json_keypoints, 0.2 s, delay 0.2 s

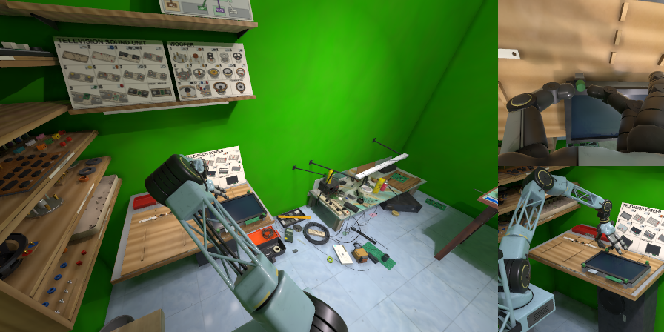R 846 88 68, 0 -9 -100, 0 -100 9, 20, tips 0 -23 158, 30 119 162, 0 20 160, -30 116 163. Base. Camera 22 167 839, 77 -34 -54, -40 -91 0
{"arm": {"points": [845.7, 98.3, 187.2, 846.1, 107.5, 65.9, 846.2, 67.9, 69.4], "thumb": [0.0, -22.6, 157.5], "index": [30.3, 118.6, 161.8], "middle": [0.0, 20.4, 160.0], "ring": [-30.3, 116.3, 163.5]}, "base": [0.0, 0.0, 0.000]}

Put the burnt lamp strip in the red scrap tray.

{"arm": {"points": [847.9, 114.8, 210.3, 848.3, 123.9, 89.0, 848.4, 84.5, 92.5], "thumb": [0.0, -22.8, 157.6], "index": [30.3, 123.9, 157.8], "middle": [0.0, 20.6, 160.0], "ring": [-30.3, 124.0, 157.0]}}
